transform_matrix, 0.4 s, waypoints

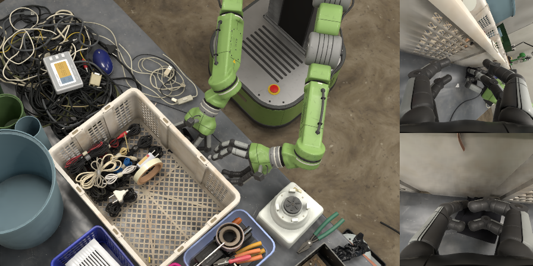R 686 228 17, 73 10 -68, 14 -99 1, 0, tips 0 0 147, 18 11 108, -18 11 108, -18 -11 108. L 650 357 91, 70 -61 -38, -13 -63 77, 60, tips 18 38 147, 18 -38 147, -18 -38 146, -18 38 146. Camera 1145 805 1795, -28 -30 -91, -75 66 1
right matrix: 0.669 0.142 0.729 0.686 0.100 -0.990 0.101 0.228 0.736 0.005 -0.677 0.017; gripper: 0.000; thumb: 0.000 0.000 0.147; index: 0.018 0.011 0.108; middle: -0.018 0.011 0.108; ring: -0.018 -0.011 0.108
left matrix: 0.705 -0.133 0.697 0.650 0.486 -0.625 -0.611 0.357 0.517 0.769 -0.376 0.091; gripper: 0.060; thumb: 0.018 0.038 0.147; index: 0.018 -0.038 0.147; middle: -0.018 -0.038 0.146; ring: -0.018 0.038 0.146

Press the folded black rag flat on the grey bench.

right matrix: 0.669 0.143 0.729 0.686 0.100 -0.990 0.102 0.228 0.736 0.005 -0.677 0.014
left ring: -0.018 0.038 0.147
